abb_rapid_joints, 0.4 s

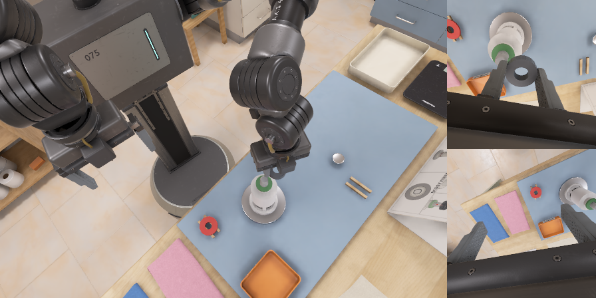R joints 140 17 -103 102 -84 47 172, 441 -124 430, 0 0 -100, 0 100 0, 110. L joints 119 13 -117 86 -73 30 142, 569 142 254, -1 0 -100, 33 95 0, 42. Torso joints 800. Base. Camera 737 -41 840, -44 17 -88, 57 81 -12
T_ROB_R: MoveAbsJ [140.0,16.6,-102.6,101.6,-83.6,47.3,172.2], vmax, fine, tool0;
T_ROB_R: g_MoveTo 110.0;
T_ROB_L: MoveAbsJ [119.2,13.1,-116.8,86.4,-72.6,29.7,142.0], vmax, fine, tool0;
T_ROB_L: g_MoveTo 41.6;
Set_torso [800.0];
Set_base [0.0,0.0,0.0];

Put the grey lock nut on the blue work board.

T_ROB_L: MoveAbsJ [120.9,18.3,-122.4,85.7,-70.9,30.9,117.0], vmax, fine, tool0;
T_ROB_L: g_MoveTo 31.9;
